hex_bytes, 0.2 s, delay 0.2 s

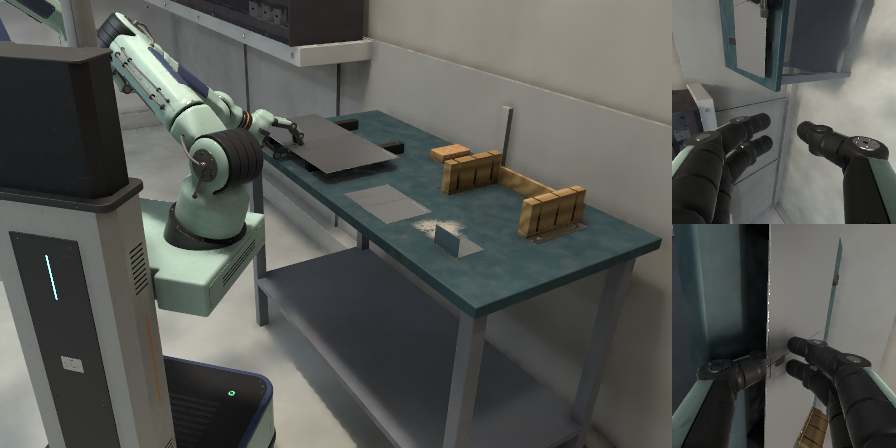R -120 613 1738, 74 51 45, 43 -86 26, 1, tips 0 -10 175, 15 13 178, -15 13 177. L -547 427 1757, 52 67 53, -47 74 -48, 30, tips 0 27 177, 15 -25 178, -15 -25 178. Camera 1451, 1 45 89, 100 -1 0

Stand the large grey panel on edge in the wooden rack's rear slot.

7FB930776800800800FFF800800800800800800800800800800800800800800800CDE800800800800800800800800800
